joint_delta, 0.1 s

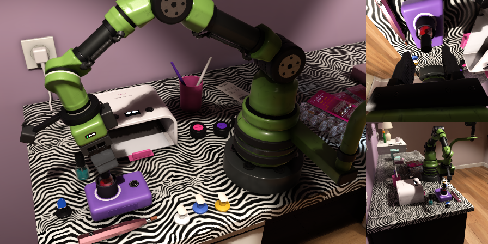R joints 3 53 75 -23 78 -24, 352 -18 134, -24 0 -97, 0 -100 0, 50. Camera 422 545 588, -31 -76 -57, -93 38 0

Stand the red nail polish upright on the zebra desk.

R500528505514459515500
